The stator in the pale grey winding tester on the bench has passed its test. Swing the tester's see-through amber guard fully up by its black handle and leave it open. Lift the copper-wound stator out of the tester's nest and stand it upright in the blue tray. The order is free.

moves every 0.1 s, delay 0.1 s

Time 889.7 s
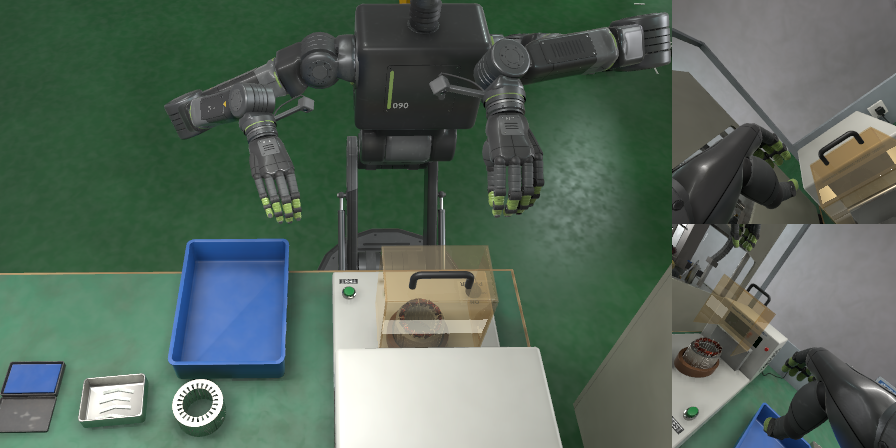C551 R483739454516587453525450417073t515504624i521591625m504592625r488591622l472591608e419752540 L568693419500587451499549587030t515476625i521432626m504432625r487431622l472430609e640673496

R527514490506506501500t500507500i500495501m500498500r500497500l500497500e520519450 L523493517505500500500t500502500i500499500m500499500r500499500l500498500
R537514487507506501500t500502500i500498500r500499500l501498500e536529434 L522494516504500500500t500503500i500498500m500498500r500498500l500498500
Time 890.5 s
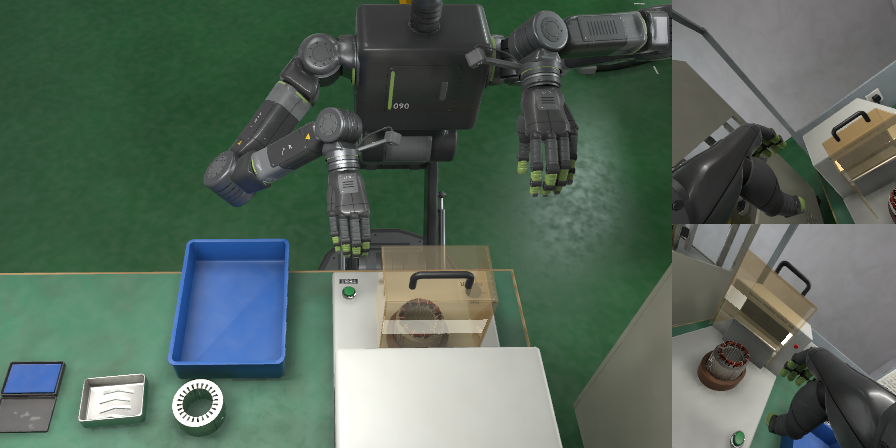C551 R518750443505595470510469405055t515512624i521581625m504583625r488582622l472583609e451760491 L580689429500591458499542591081t515502625i521406626m504406626r487406622l472405607e651674504

R549505489506506501500t500504500i500496500m500495500r500497500l500497500 Li500493499l499493496
R540503491505505501500t500499500i500499500m500498500 Lm500498500r500498500
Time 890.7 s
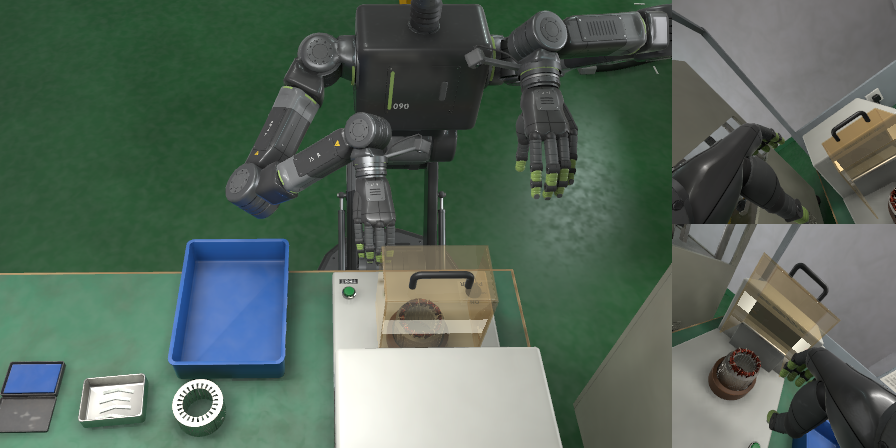C551 R529752440503597474506474404050t515516624i521579625m504582625r488580622l472582609e464759483 L580689429500591458499542591096t515510623i521398625m504396625r487395622l472399604e651674504

R529502494503503501500t500507500i500497500m500499500 Ll500499500
R515501498t500501500i500499500m500498500
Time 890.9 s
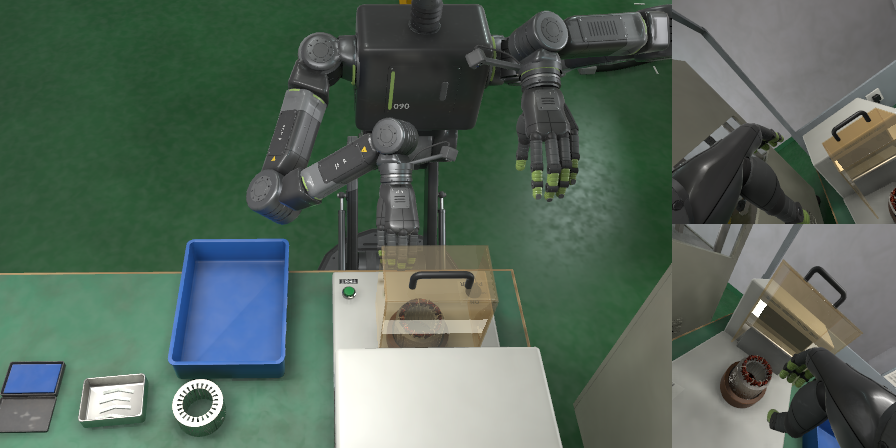C551 R540753437500598479502479402048t515516624i521578625m504580625r488578622l472580609e477757477 L581689429500591458499542591096t515512623i521395625m504394625r487393621l472396602e651674504

R503500500t500505500i500497500 Ll501500500
Rt500497500i500501500 Ll500499499
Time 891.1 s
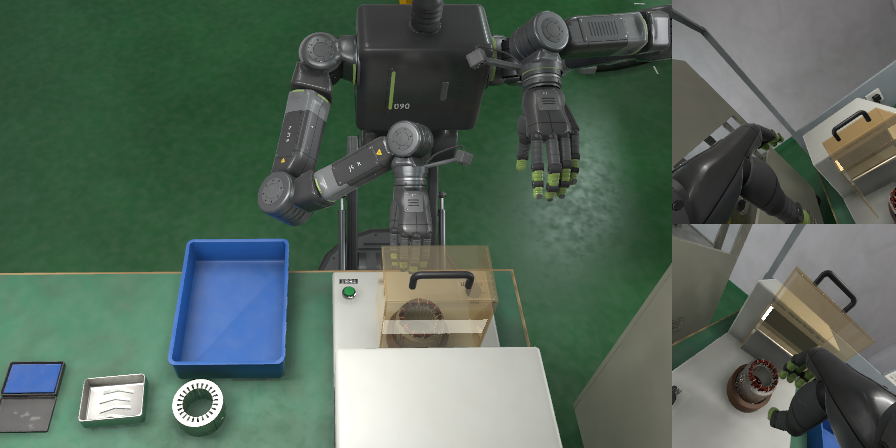C551 R543753437500598479501479402044t515519624i521576625m504579625r488578622l472580609e478757477 L581689429500591458499542591096t515512623i521396625m504394625r487393621l472397603e651674504

hold
hold
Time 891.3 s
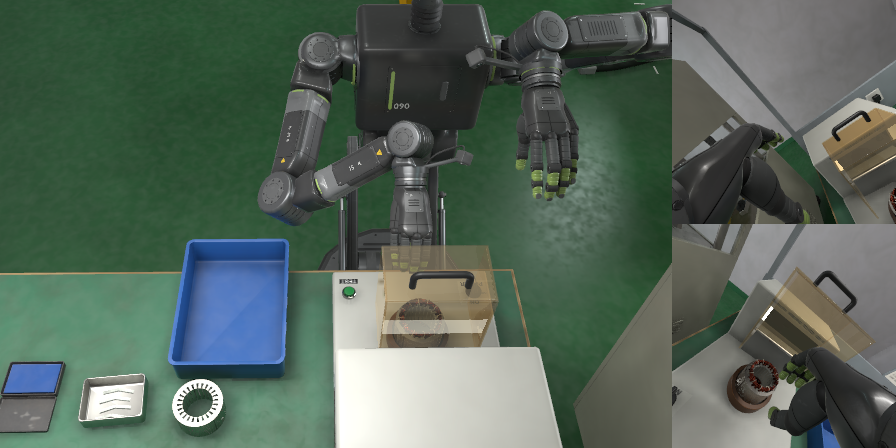C551 R542753437500598479501479402043t515518624i521576625m504578625r488578622l472580609e478757477 L580689429500591458499542591096t515512623i521396625m504394625r487393621l473397603e651674504

R500499501
R500498502 L499499502
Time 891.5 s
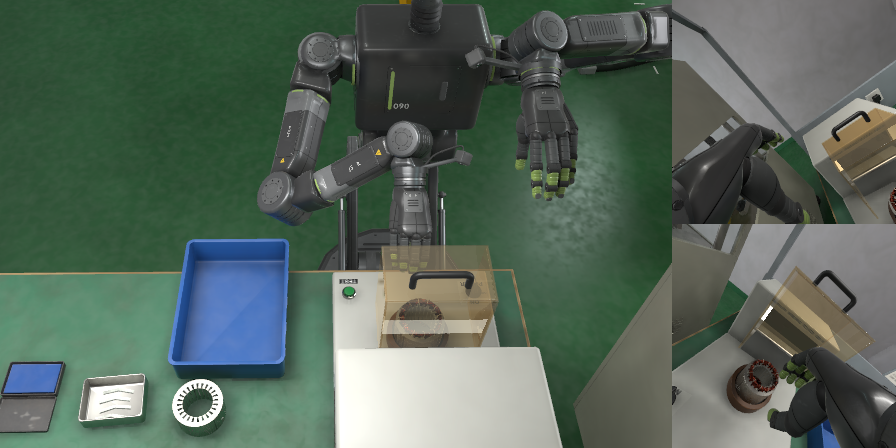C551 R542753437500598479501479402046t515516624i521577625m504578625r488578622l472580609e478757477 L581689429500591458499542591096t515512623i521396625m504394625r487393621l473398604e651674504

hold
hold
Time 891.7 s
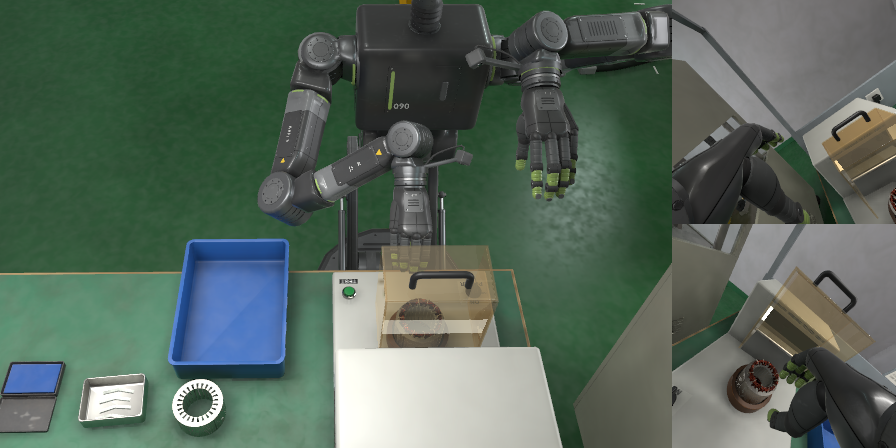C551 R542753437500598479501479402046t515516624i521577625m504578625r488578622l472580609e478757477 L580689429500591458499542591096t515512623i521396625m504394625r487393621l473398604e651674504

hold
hold
R499499501
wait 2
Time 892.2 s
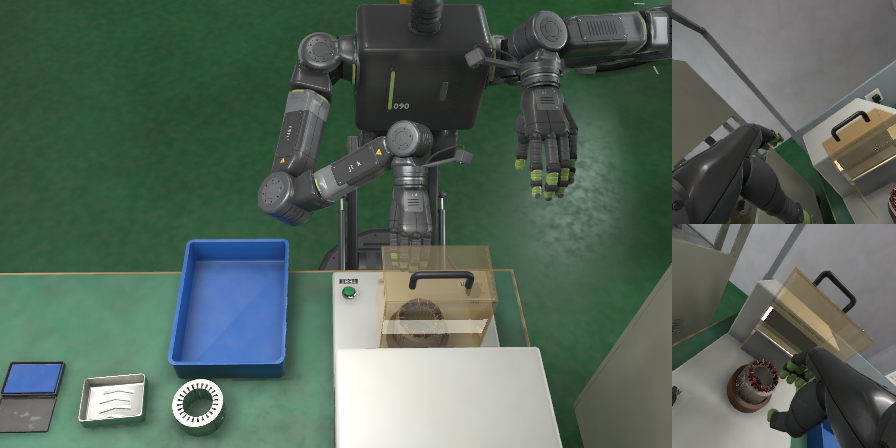C551 R542753437500598479501479402046t515516624i521577625m504578625r488578622l472580609e478757477 L580689429500591458499542591096t515512623i521396625m504394625r487393621l473398604e651674504

hold
hold
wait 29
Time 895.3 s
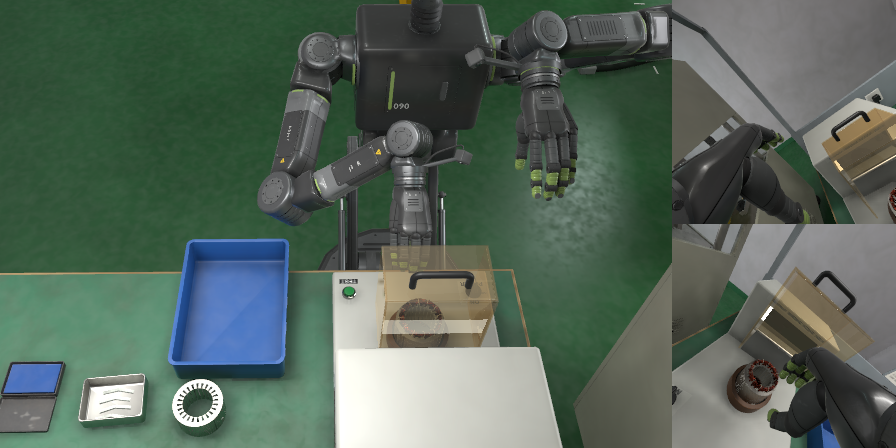C551 R542753437500598479501479402046t515516624i521577625m504578625r488578622l472580609e478757477 L580689429500591458499542591096t515512623i521396625m504394625r487393621l473397603e651674504

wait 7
R503503490502500500500
R506508478504500500500
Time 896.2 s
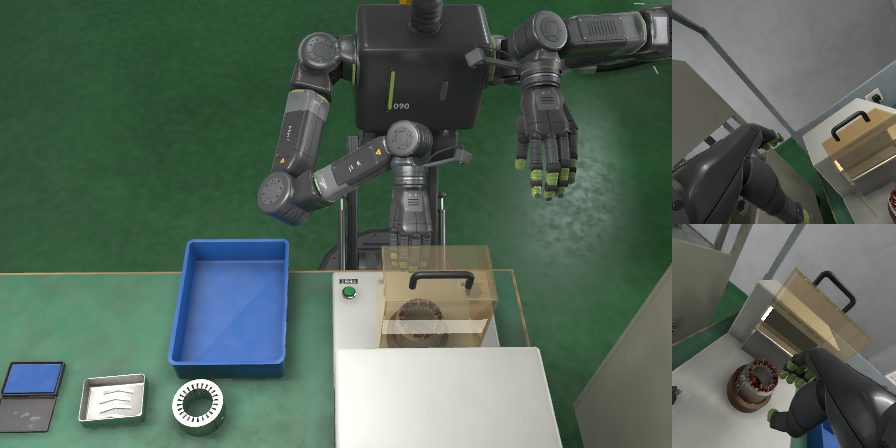C551 R543754435500598480501480402046t515516624i521577625m504578625r488578622l472580609e479757477 L580689429500591458499542591096t515512623i521396625m504394625r487393621l473397603e651674504

R507512466505500500500e505495496
R506514458506500500500
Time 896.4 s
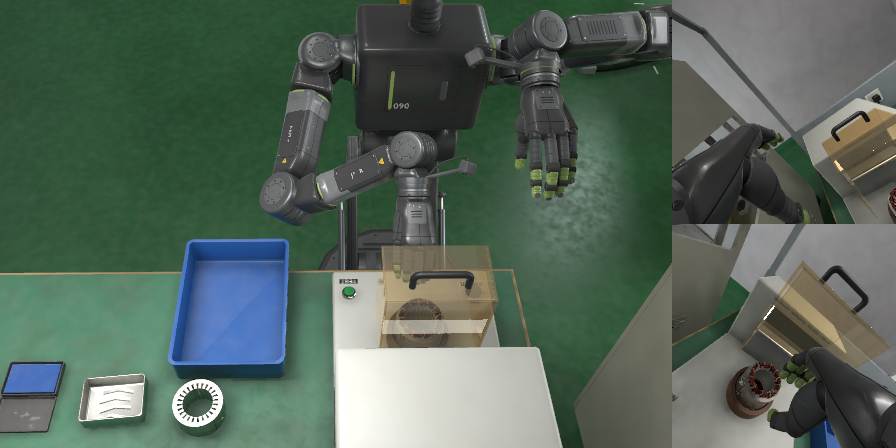C551 R544757428500599485501485401046t515516624i521577625m504578625r488578622l472580609e480756476 L580689429500591458499542591096t515512623i521396625m504394625r487393621l473397603e651674504

R502515456505500500500
R499514458504500499500
